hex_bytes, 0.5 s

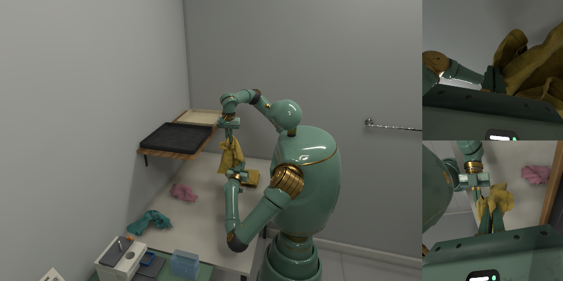R 74 599 1251, 0 100 0, -97 0 23, 5. L 153 757 1271, 38 -20 90, -92 1 39, 2. Base. Camera 1010, -1 43 90, 100 3 0

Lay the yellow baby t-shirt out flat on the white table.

7FE7FB7FC7EE7F9809FFF800800800800800800FD96DBBF480E
